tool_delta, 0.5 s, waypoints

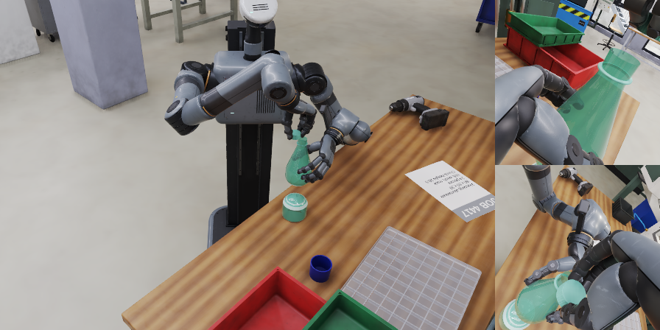R 152 655 1019, -1 100 -1, 80 1 59, 24, tips 17 25 123, 25 67 125, 6 64 124, -14 43 56. L 179 792 1040, -84 52 -15, -17 0 98, 66, tips 18 -5 125, 27 -83 125, 6 -91 125, -16 -88 121. Camera 1009, 1 61 80, 100 -1 0

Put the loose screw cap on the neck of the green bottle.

R506536502499500498485t504526491i499484495m500488495r500500500 L498500502500500500485t501460493i498525495m500512499r500506500
